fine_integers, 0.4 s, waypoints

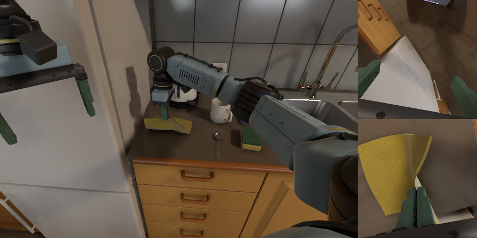R 539 -371 81, 0 0 -100, -60 80 0, 3. L 418 -52 272, 0 0 -100, 0 100 0, 110. Camera 88 -57 449, 63 -53 -57, -64 -76 0
53929,-37058,8122,9956,-29788,27,255,41847,-5183,27195,35,-31413,-5,11000

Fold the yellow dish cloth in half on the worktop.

56991,-41544,7113,10075,-29756,26,29,41860,-5194,27187,27,-31414,-14,11000
